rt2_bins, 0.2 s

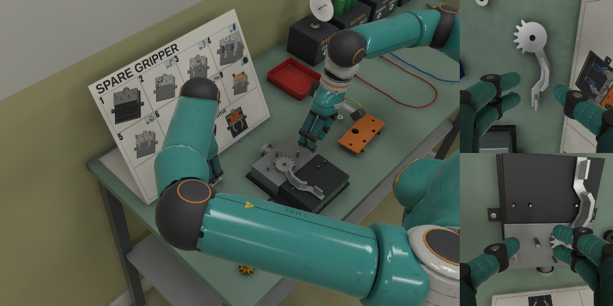R 410 -39 124, -1 15 -99, -8 98 15, 32, tips 0 -25 145, 12 24 147, -12 24 147. L 541 203 91, 5 0 -100, 100 -2 5, 32, tips 0 25 145, 12 -23 147, -12 -23 147. Base. Camera 43 638 915, 45 -48 -75, -71 -71 3

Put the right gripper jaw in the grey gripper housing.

0 139 87 131 130 129 145 189 128 128 128 128 128 128 128 128 128 138 121 122 128 128 128 190 128 128 128 128 128 128 128 128 128 128 128 128
